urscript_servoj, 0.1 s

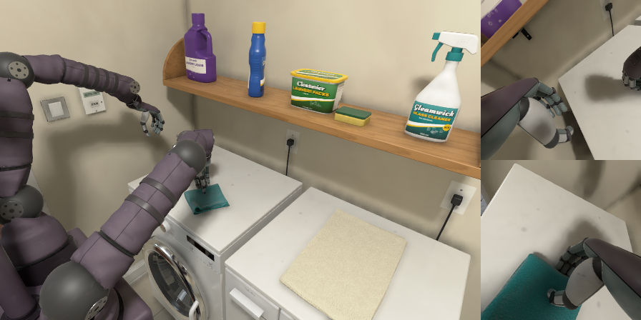R joints -13 66 31 71 -46 52 -11, 643 116 24, -14 -32 -94, 38 86 -34, 40, tips 15 14 140, 21 70 140, 4 69 141, -13 70 136, -27 73 121. L joints -20 14 -33 99 -6 29 -12, 609 386 219, 0 0 -100, -100 0 0, 30, tips 15 -19 140, 21 -64 140, 4 -64 140, -12 -65 136, -27 -68 121. Torso joints 516. Camera 14 -646 721, 66 57 -49, 66 -75 1
servoj([-0.2216, 1.1453, 0.5383, 1.2441, -0.8095, 0.9081, -0.1902]) # right
rq_move(165) # right
set_thumb([0.015, 0.014, 0.140]) # right
set_index([0.021, 0.070, 0.140]) # right
set_middle([0.004, 0.069, 0.141]) # right
set_ring([-0.013, 0.070, 0.136]) # right
set_little([-0.027, 0.073, 0.121]) # right
servoj([-0.3547, 0.2359, -0.5706, 1.7276, -0.1011, 0.5143, -0.2054]) # left
rq_move(188) # left
set_thumb([0.015, -0.019, 0.140]) # left
set_index([0.021, -0.064, 0.140]) # left
set_middle([0.004, -0.064, 0.140]) # left
set_ring([-0.012, -0.065, 0.136]) # left
set_little([-0.027, -0.068, 0.121]) # left
set_torso([0.516])

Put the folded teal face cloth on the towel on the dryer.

servoj([-0.2182, 1.1397, 0.5355, 1.2567, -0.8099, 0.9005, -0.1875]) # right
rq_move(194) # right
set_thumb([0.015, 0.024, 0.140]) # right
set_index([0.021, 0.061, 0.140]) # right
set_middle([0.004, 0.060, 0.141]) # right
set_ring([-0.013, 0.061, 0.136]) # right
set_little([-0.027, 0.064, 0.121]) # right
rq_move(189) # left
set_index([0.021, -0.065, 0.141]) # left
set_middle([0.004, -0.065, 0.140]) # left
